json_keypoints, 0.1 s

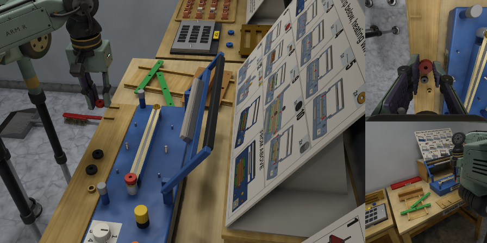R 475 -152 144, 0 0 -100, 100 -1 0, 23. Base. Camera 793 -821 660, -13 76 -64, 99 14 -4
{"arm": {"points": [475.5, -151.6, 264.2, 453.9, -151.5, 144.2, 496.8, -152.0, 144.2]}, "base": [0.0, 0.0, 0.000]}

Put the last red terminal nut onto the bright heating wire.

{"arm": {"points": [498.9, -143.0, 275.2, 479.2, -142.8, 155.2, 518.4, -143.3, 155.2]}, "base": [0.0, -0.1, 0.000]}
